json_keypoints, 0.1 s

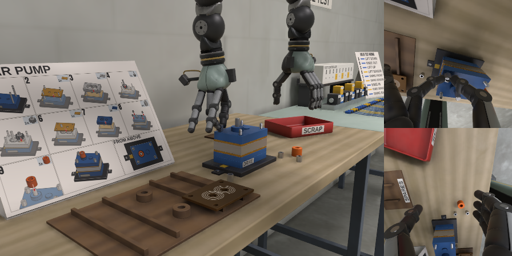R 414 -235 143, 0 0 -100, -100 1 0, 103, tips 0 -61 145, 23 59 147, 0 59 147, -23 59 147. L 477 52 114, -9 -9 -99, 20 -98 7, 9, tips 0 14 144, 23 -104 128, 0 -13 144, -23 -104 128. Base. Camera -32 737 287, 65 -73 -21, -75 -66 -1
{"right": {"points": [413.6, -235.6, 262.7, 474.9, -235.8, 142.7, 352.2, -234.4, 142.7], "thumb": [0.0, -61.2, 144.9], "index": [23.0, 59.2, 146.7], "middle": [0.0, 59.2, 146.8], "ring": [-23.0, 59.4, 146.8]}, "left": {"points": [488.7, 62.9, 232.5, 480.3, 37.8, 114.6, 474.6, 66.3, 112.5], "thumb": [0.0, 14.1, 144.2], "index": [23.0, -103.6, 128.1], "middle": [0.0, -12.6, 144.5], "ring": [-23.0, -103.8, 127.7]}, "base": [0.0, 0.0, 0.000]}

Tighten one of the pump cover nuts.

{"right": {"points": [413.8, -235.7, 262.5, 475.5, -236.0, 142.5, 352.0, -234.7, 142.5], "thumb": [0.0, -61.7, 144.8], "index": [23.0, 59.0, 146.7], "middle": [0.0, 59.1, 146.7], "ring": [-23.0, 59.2, 146.7]}, "left": {"points": [487.8, 62.4, 232.6, 473.7, 41.2, 114.9, 479.3, 60.2, 112.5], "thumb": [0.0, 9.6, 142.6], "index": [23.0, -103.7, 128.1], "middle": [0.0, -3.8, 141.0], "ring": [-23.0, -103.8, 127.6]}, "base": [0.0, -0.1, 0.000]}
